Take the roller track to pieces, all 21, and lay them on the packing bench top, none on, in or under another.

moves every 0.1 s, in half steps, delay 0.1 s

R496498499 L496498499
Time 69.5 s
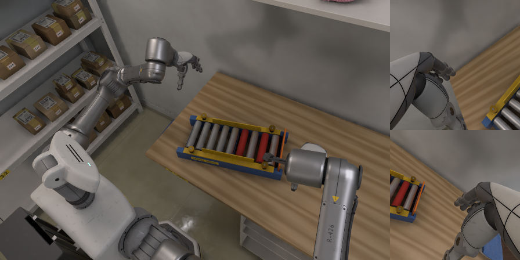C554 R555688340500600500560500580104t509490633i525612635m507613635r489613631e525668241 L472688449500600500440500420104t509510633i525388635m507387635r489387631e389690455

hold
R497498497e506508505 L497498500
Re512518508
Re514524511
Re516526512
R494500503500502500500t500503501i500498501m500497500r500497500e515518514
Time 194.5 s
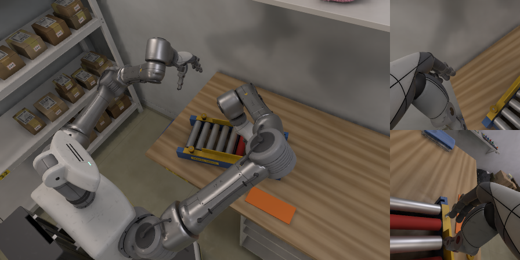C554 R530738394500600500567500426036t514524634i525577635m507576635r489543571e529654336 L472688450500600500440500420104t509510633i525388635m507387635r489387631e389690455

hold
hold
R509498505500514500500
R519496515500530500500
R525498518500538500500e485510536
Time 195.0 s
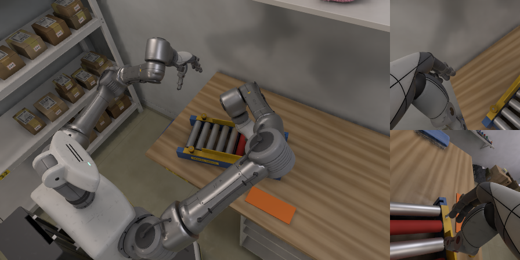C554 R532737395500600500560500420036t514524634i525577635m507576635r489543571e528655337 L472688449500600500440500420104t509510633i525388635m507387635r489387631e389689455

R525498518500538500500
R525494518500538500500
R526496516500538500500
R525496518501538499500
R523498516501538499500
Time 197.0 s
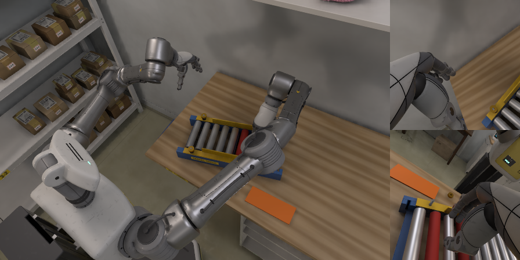C554 R543736405500600500429500430036t514524634i525577635m507576635r489543571e528675348 L472688450500600500440500420104t509510633i525388635m507387635r489387631e389689455

R496498499500532500500
R496498499501524501500
R497498497501516501500
R497498497500508500500
hold
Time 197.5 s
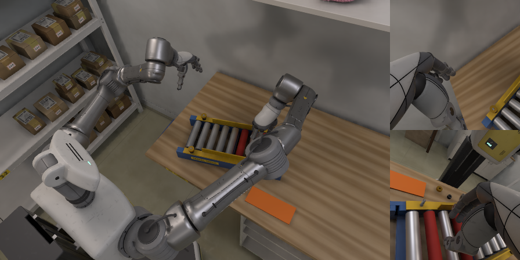C554 R543736405500600500416499445036t514524634i525577635m507576635r489543571e530676345 L472688450500600500440500420104t509510633i525388635m507387635r489387631e389689455

hold
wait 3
R496498496
hold
hold
R497498497
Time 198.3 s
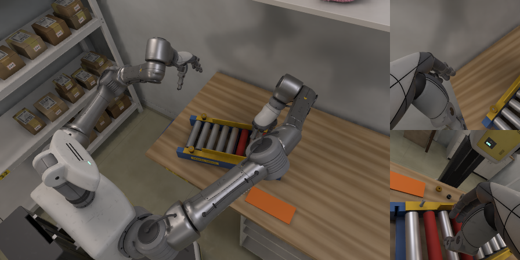C554 R542736404500600500417499445036t514524634i525577635m507576635r489543571e530676345 L472688450500600500440500420104t509510633i525388635m507387635r489387631e389689455

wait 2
L497500497500504500500
L497502494500510500500e487498505
L495508490500518500500e473488508
L494510486500526500500e458484513
Re495502509 L491514480499532499500e451480511
L491516478499536499500e447480513
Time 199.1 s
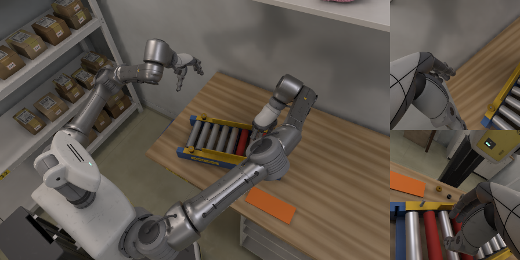C554 R542737404500600500417499445036t514524634i525577635m507576635r489543571e530677345 L472690448499600500430499428104t509510633i525388635m506387635r489387631e384687457

L491518478499538499500
L494520480499540499500
L497518480499540499500
L495520479500538500500
L492518476500538500500
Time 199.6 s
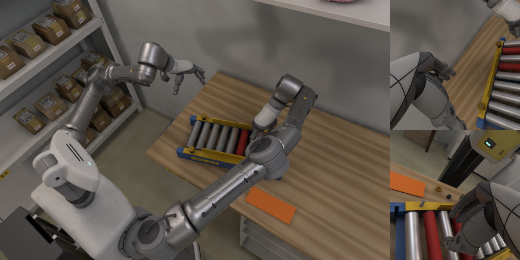C554 R542736405500600500417499445036t514524634i525577635m507576635r489543571e530676345 L471696442499600500408500460104t509510633i525388635m506387635r489387631e374689460

L492518476499538499500
L494518478499538499500
L495518479499538499500
L495520479500538500500
L492520479500538500500
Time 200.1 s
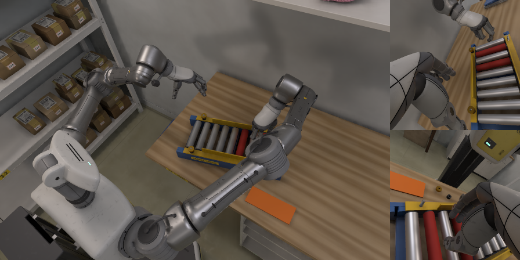C554 R542736405500600500417499445036t514524634i525577635m507576635r489543571e530676345 L469701437500600500400500494104t509510633i525388635m506387635r489387631e371695460

L494518478499538501500
L494518478499538501500
L494518478499538499500
L492516479499538499500
L494518480499538501500
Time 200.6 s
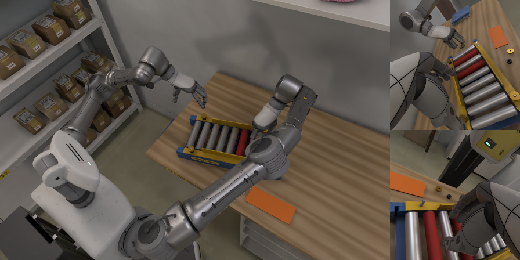C554 R542736404500600500417499445036t514524634i525577635m507576635r489543571e530676345 L468706432500600500403500526104t509510633i525388635m506387635r489387631e371699460

L495518479499538501500
L495518479500538500500
L494516480500538500500
L492516479500538500500
L492518479500538500500
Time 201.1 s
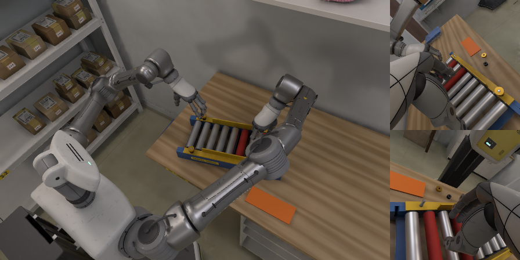C554 R542736404500600500417499445036t514524634i525577635m507576635r489543571e530676345 L467711426500600500420500561104t509510633i525388635m506387635r489387631e374703459

L492518479500538500500
L495518479499538501500
L495518479499538501500
L495518479500538500500
L495518479500538500500
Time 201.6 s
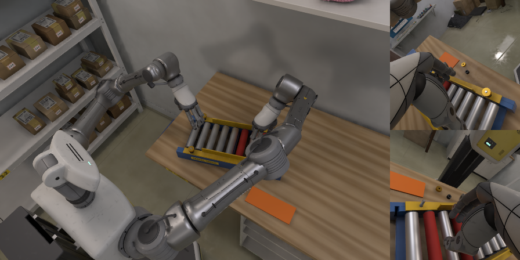C554 R542736404500600500417500445036t514524634i525577635m507576635r489543571e530676345 L466716421500600500444500583104t509510633i525388635m506387635r489387631e379706457

L495518479500538500500
L495518482500538500500
L494516483500534500500
L497508489501522501500
hold
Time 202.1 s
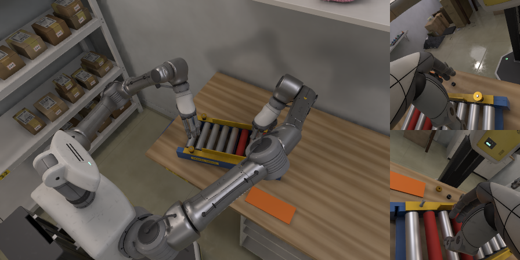C554 R542736404500600500417499445036t514524634i525577635m507576635r489543571e530676345 L465721417500600500475500597104t509510633i525388635m506387635r489387631e385709455

hold
hold
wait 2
L494498497
hold
hold
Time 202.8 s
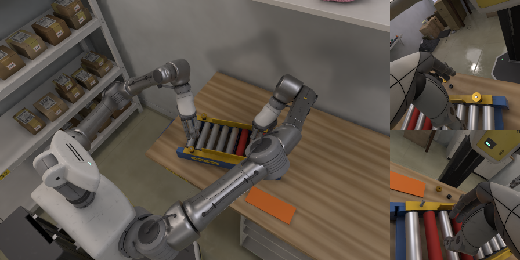C554 R542736404500600500417499445036t514524634i525577635m507576635r489543571e530676345 L465721416500600501478499598104t509510633i525388635m506387635r489387631e386709455

hold
L497502494500516500500
L497508492500532500500e520484497
L498510490500538500500e521472498
L498508493500538500500e521464498
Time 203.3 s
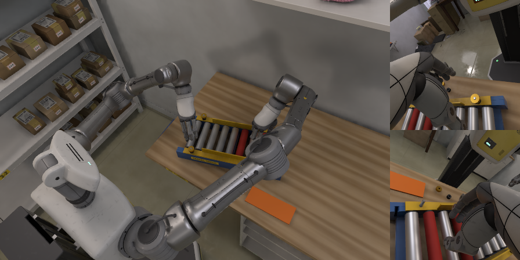C554 R542736404500600500417500445036t514524634i525577635m507576635r489543571e530676345 L464722415500600500490500599104t509510633i525388635m506387635r489387631e388708454

L497508494500538500500e518458498
L497508494500538500500e520452497
L498508493500538500500e521450495
L498508493500538500500e528460491
L498508493500538500500e528462491
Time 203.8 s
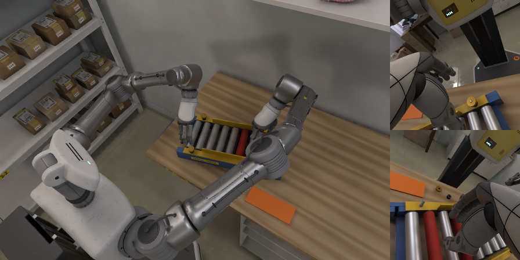C554 R542736404500600500417500445036t514524634i525577635m507576635r489543571e530675345 L464725414500600500525500597104t509510633i525388635m506387635r489387631e393696454

L498508493500538500500e528456488
L498510493500538500500e527454487
L498508493500538500500e529456484
L496508493500538500500e529468484
L496508493501538499500e528466482
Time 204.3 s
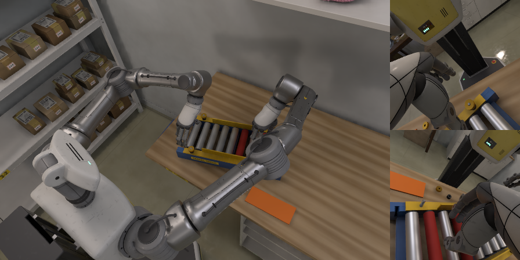C554 R542737404500600500417499445036t514524634i525577635m507576635r489543571e530676345 L465729412500600500560500580104t509510633i525388635m506387635r489387631e401683450

L497508494501538499500e526458481
L497510494501538501500e530456477
L497506494500538500500e529462478
L497508492500538500500e526470478
L497508494501538499500e526466475
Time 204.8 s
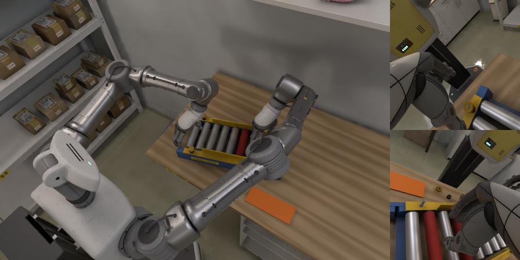C554 R542736404500600500417499445036t514524634i525577635m507576635r489543571e530676345 L465731411500600500582500557104t509510633i525388635m506387635r489387631e406674446

L497508494501538499500e526460472
L496508493500538500500e526458470
L496506493500538500500e525468474
L497508494501538499500e522470474
L497508494501538499500e522478477
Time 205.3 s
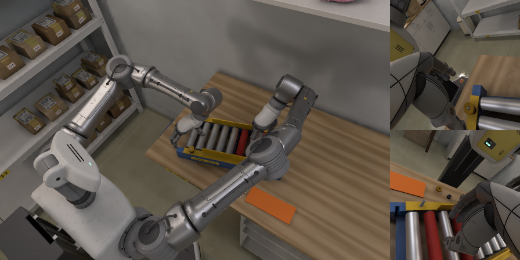C554 R542736404500600500417499445036t514524634i525577635m507576635r489543571e530676345 L464734409500600499597500525104t509510633i525388635m506387635r489387631e412663439

L496508493500538500500
L497508492500538500500e517504488
L497510492500538500500e518488481
L497510494501538499500e516482480
L497508494501538499500
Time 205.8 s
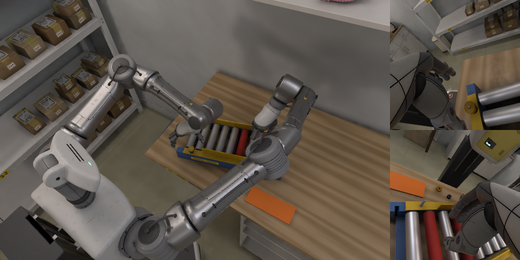C554 R542736405500600500417499445036t514524634i525577635m507576635r489543571e530676345 L464737408500600499599500486104t509510633i525388635m506387635r489387631e416658433

L496510493500536500500
L497508494500532500500
L497510497501528499500
L497508497501520499500e506504497
L497506497500512500500
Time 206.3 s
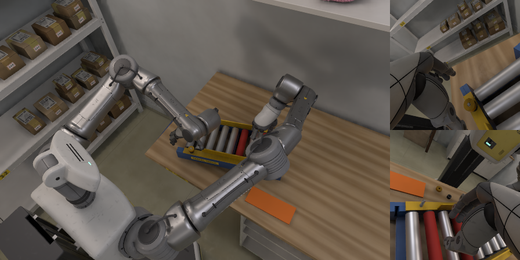C554 R542736404500600500417499445036t514524634i525577635m507576635r489543571e530676345 L464740406500600500591500458104t509510633i525388635m506387635r489387631e417659433

hold
hold
hold
hold
Lr500509501
Lr499540495
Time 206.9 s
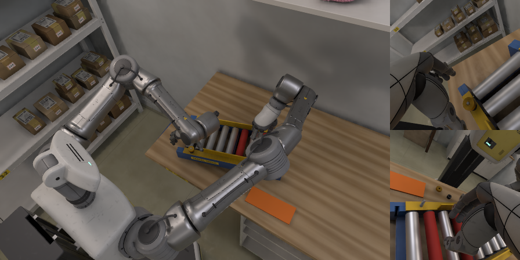C554 R542736404500600500417499445036t514524634i525577635m507576635r489543571e530676345 L464740406500600500589500455104t509510633i525388635m506387635r489387631e418659433

Li501500500r500565467
Lr500553446
Lr502523454
Lr501504478
Lr501501493
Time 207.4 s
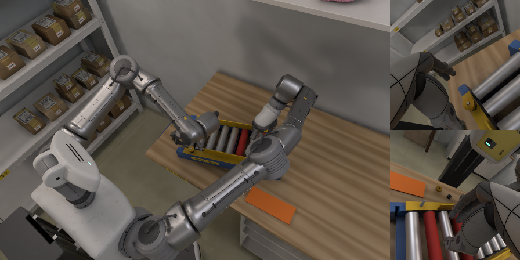C554 R542736404500600500417499445036t514524634i525577635m507576635r489543571e530676345 L464740406500600500589500455104t509510633i526388635m506387635r489457581e418659433

Lr500500495
L497500500t501495501i500504501m500503500r500499496
L497502500t501491501i500508501m500507500
L497506500t502489500i500510500m500510500
L497508500t502490500i500509500m500510500
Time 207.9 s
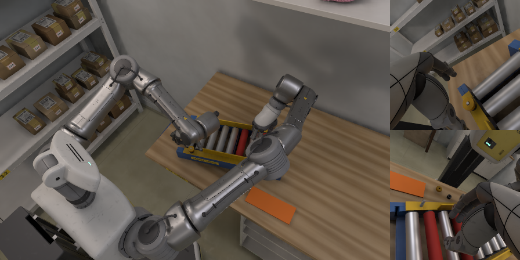C554 R542736404500600500417499445036t514524634i525577635m507576635r489543571e530676345 L464741406500600500589500455093t510503634i526395636m506393635r489457571e418660433

L499508499t502491500i500509500m500510500
L499510499t502491500i500510500m500510500
L499510499t502490500i500510500m500511500
L496510499t502489500i500509500m500511500
L496510499t502490500i500509500m500511500
